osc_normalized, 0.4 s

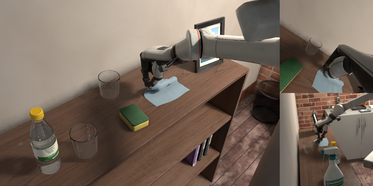R 496 346 1020, 13 11 -99, 75 64 17, 0, tips 20 58 177, 24 73 179, 9 64 89, -15 61 79, -31 60 72. Camera -340 378 1631, 79 0 -62, 3 -100 3

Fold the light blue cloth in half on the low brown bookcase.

[-0.082, -0.041, -0.073, 0.099, -0.121, -0.042, 1.00, 0.000, 0.000, 0.000, 0.000, 0.000, 0.000, 0.000, 0.000, 0.000, 0.000, 0.000, 0.000, 0.000, 0.000, 0.000]
